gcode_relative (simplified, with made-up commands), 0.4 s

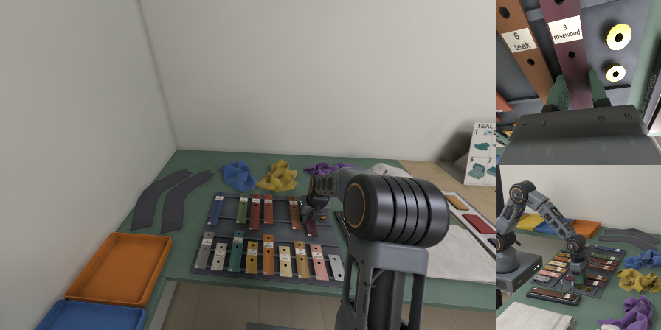R 521 -15 24, 12 0 -99, 2 -100 0, 36. Base. Camera 27 176 628, 80 9 -60, 11 -99 0

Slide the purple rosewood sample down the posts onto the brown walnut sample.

G91 G1 X0.0 Y0.1 Z10.9 A0.0 B0.0 C0.0 S29.1
